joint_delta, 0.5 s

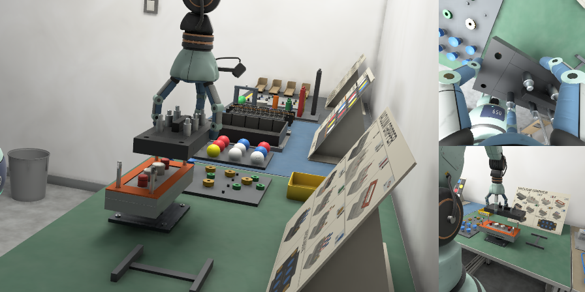R joints -2 18 108 0 46 102, 448 15 178, 0 1 -100, -19 -98 -1, 104, tips 0 -59 147, 53 30 147, -53 30 146. Torso joints 275. Base. Camera 529 -1017 401, -2 97 -24, 99 4 10

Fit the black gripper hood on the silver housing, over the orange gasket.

R475459587491459531485t500533496i455476489m546477489
